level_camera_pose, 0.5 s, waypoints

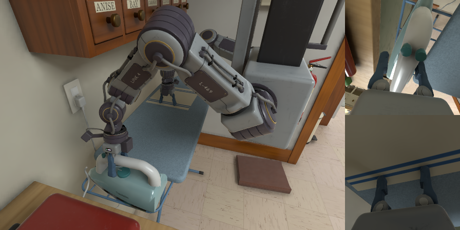R -27 519 952, 0 100 0, 93 0 -36, 72. L -163 439 404, -2 98 -19, 30 19 93, 56. Base. Camera 1412, 0 54 84, 100 0 0
R493630488500600500593500464072 L459610351498598481530519593056 B500500500

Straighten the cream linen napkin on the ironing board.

R493630478500600500593500464072 L461601352499598481531518593056
